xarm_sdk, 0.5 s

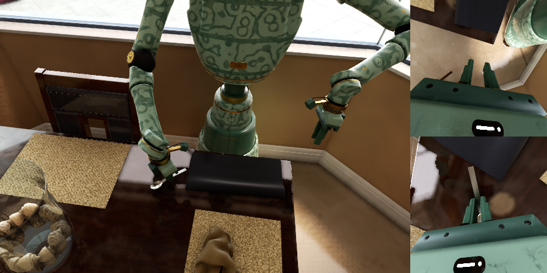R 461 -209 803, -11 12 -99, 74 67 0, 10. L 327 291 931, 20 -14 -97, -98 -2 -20, 24. Camera 1027 -29 1670, -66 -6 -75, -11 99 2
right.set_servo_cartesian([460.8, -208.6, 802.6, -179.9, -9.7, 132.0])
right.set_gripper_position(78)
left.set_servo_cartesian([327.3, 291.4, 931.1, -168.6, -8.1, -90.3])
left.set_gripper_position(183)

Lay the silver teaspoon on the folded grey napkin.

right.set_servo_cartesian([437.7, -118.9, 840.9, -179.7, -9.6, 115.0])
right.set_gripper_position(62)
left.set_servo_cartesian([327.0, 291.6, 931.2, -168.6, -8.0, -90.3])
